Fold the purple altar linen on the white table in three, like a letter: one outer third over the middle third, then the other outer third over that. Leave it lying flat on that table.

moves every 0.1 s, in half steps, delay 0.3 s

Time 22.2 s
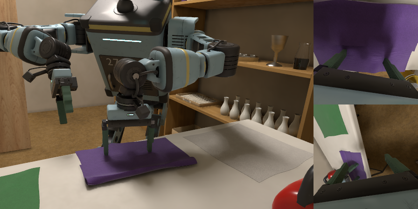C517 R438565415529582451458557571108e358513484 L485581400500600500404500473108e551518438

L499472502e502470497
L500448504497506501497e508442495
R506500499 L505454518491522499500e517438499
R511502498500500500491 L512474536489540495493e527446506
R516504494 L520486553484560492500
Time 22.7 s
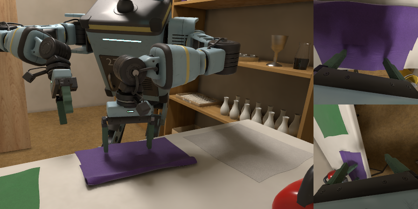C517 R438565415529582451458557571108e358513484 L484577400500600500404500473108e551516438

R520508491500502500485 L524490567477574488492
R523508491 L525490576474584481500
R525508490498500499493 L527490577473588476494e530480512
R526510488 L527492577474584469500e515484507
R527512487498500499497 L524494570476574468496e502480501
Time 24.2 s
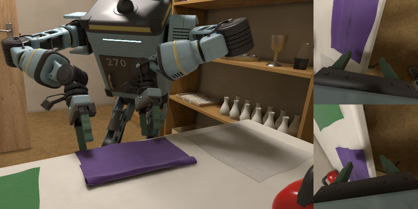C517 R456582403533576444462565565081e374524476 L500580427515582445458556571082e560502440

hold
L500500500
hold
hold
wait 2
R503506502 L507504500500502500500
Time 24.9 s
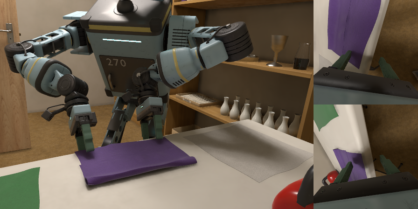C517 R457586400535573441463568563081e376530476 L502584425517581443458558570082e559505440

R506512506 L512508500
R506516506 L507512500e510516504
R501518503 L501516503e500516500
R492512509 L490510515e484510495
R483506520 L478504531
R480506523 L475504536
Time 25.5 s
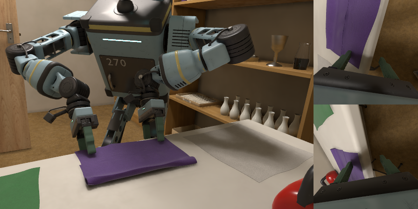C517 R458588401535573441463568563081e377531477 L503586425516581443459558570082e561506440

R484502518 L478502531
R494490501 L493492507
R506476483502500501479 L509482482502500501480
R514474474 L518482469
R515482476 L517488470
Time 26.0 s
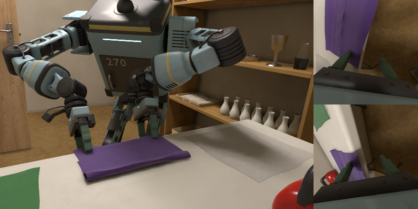C517 R455589405535573441463569563081e373532479 L498587432516580443459558570082e554509438

R509490487 L509494482
hold
L500500500
R500500500500500500490 L500500500500500500488
hold
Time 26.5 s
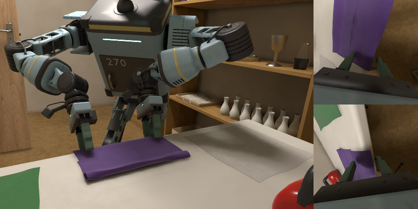C517 R457584400535573441463568563060e376529476 L502583425516581443459558570062e560505440

hold
hold
R500498500
R501488498 L500488500
R501474498 L501474498
R501466498 L502466497
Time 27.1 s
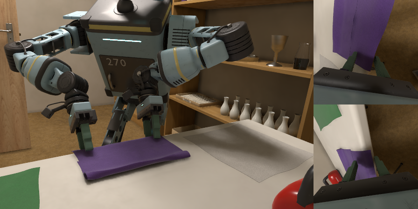C517 R457584400535573441463568563050e376529476 L502583425516581443459558570050e560505440

R502468497e499476494 L502468497
R501482498 L501482498
hold
R500500500 L500500500
R500500500500500500460 L500500500500500500460
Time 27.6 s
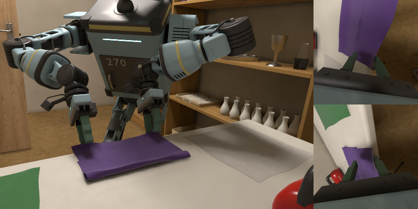C517 R458577400535573441463568563050e376525475 L502577425516581443459558570050e561500441

R500500500500500500460 L500500500500500500460
R500500500500500500460 L500500500500500500460
L500500500500500500468
hold
hold
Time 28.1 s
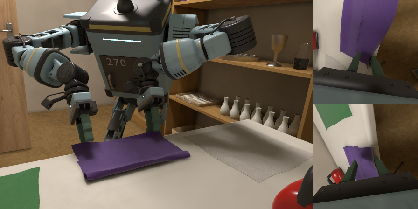C517 R458577400535573441463568563050e376524475 L502576425516581443459558570025e562500441

R500500500500500500465
hold
hold
hold
hold
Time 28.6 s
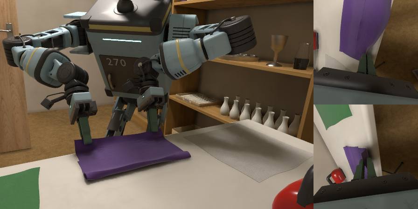C517 R458577400535573441463568563002e376524475 L502576425516581443458558570002e562500441

hold
R490500520505500503500 L489500521505500503500e497508498
R478498538510500506500 L479500541510500506500
R473498547513500509500 L473498549513500506500
R476498542515500507500 L474496545513500506500
R486486522511500505500 L485486524510500506500
R499472502 L499470502508500505500
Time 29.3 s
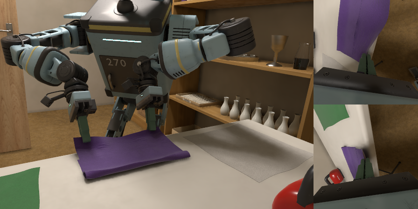C517 R455577404533576444461565565002e373523476 L500576429514583446457554572002e561501440

R510462485503500502500 L510462485507500504500
R516462475503500502500 L514462474507500504500
R521468464503500502500 L522468462508500503500e552488523
R524476456503500502500 L526476455508500503500
R527484451503500502500 L530484450505500503500
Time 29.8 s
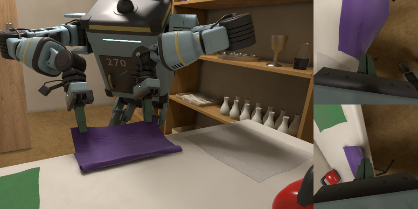C517 R453571408530582450459558570002e372517476 L497570434510588454455545577002e562497441

R528492449503500502500 L531492448505500503500
R528502449503500502500 L531502448507500504500
R526512452502500504500 L528510452507500504500
R522520457 L526520455
R521526464 L522526462502500501500
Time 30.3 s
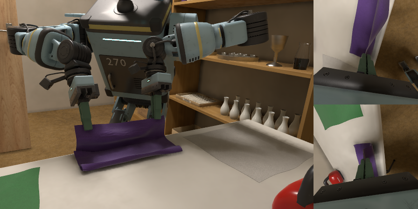C517 R460565396528584454457554572002e385514470 L504564422507591459453539579002e575495448

R518534469500500500500 L518532469
R512536477 L514534478
R507534485 L509532487
R503528492e513510501 L504528493e501520498
R501516498e508506498 L499518497
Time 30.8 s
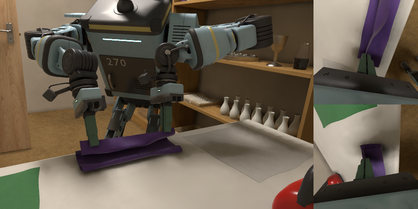C517 R466572385527585455456552573002e401517467 L511570410505593463452535581002e580497451

L500506500
R500500500
hold
L500500500502500501500
hold
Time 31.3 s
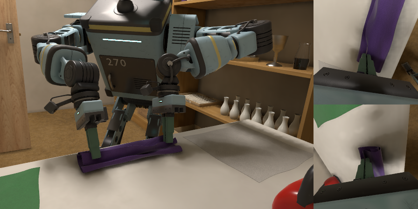C517 R468577383527585455456553573002e405520468 L512576408505593462452535581002e580501450

R502496497500500500514 L502498497498500499514
R504492490497500498500 L506494490497500498500
R509488487495500497531 L510490485495500497526
R511486483493502496500 L509488482493500496500
R513478480492500495520 L509484482492500497520
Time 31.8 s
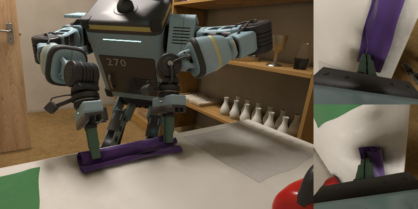C517 R468577382527585455457553573002e406520467 L513576408505592462452535581007e580501451

R511472479492500495500 L510476480492500497500
R507462485495500497519 L508464488495500497518
R501450498 L501452498
R492446512500500500511 L494446510498500499511
R484452521 L489450521e504486505
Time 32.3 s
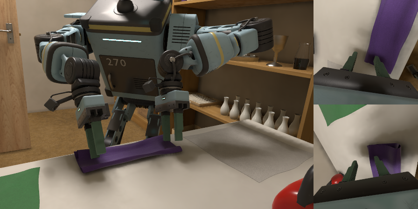C517 R470572378530581449459559570049e408519467 L515572403508590457454542578050e580499451

R475458536503500502506 L481456533502500501505
R462464556507500504500 L472462548505500503500
R448470574511500505504 L463464562506500502505
R436472585513500506500 L458466573506500502500
R435476587515500507503 L457470575507500504503
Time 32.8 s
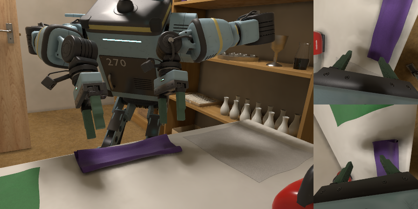C517 R467559382530581449459559570080e399512467 L513558407508589456454542578080e581494453

R438480586515500507500 L459474571507500504500e474478488
R443482578513500506500 L465478563506500502500e471482486
R453486563511498505500 L470482550506500502500e474486488
R471492541508498505500 L481490533
R489498517505500503500
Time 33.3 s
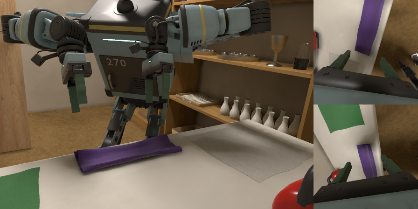C517 R451551404525587458456549575087e376504473 L502549426505592461453537580088e575487450

R498502503503500499503 L499500502502500501503
hold
R500500500500500500500
hold
hold
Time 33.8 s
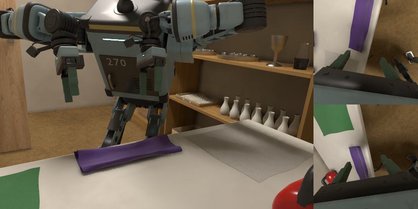C517 R444549413522590463454543578091e368502477 L497547434504593464452534581091e571485448

hold
hold
hold
hold
hold
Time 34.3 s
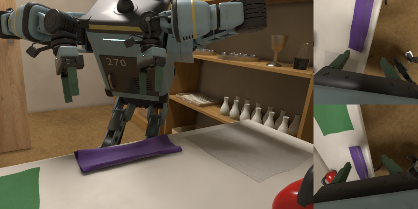C517 R444549413522590463454543578090e368502477 L497547433504593464452534581091e571485448

hold
hold
hold
hold
hold
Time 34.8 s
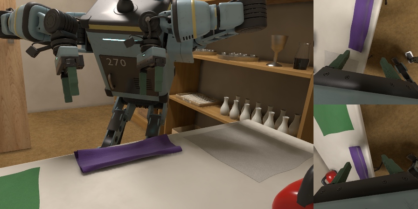C517 R444549413522590463454543578090e368502477 L497547433504593464452534581091e571485448

done
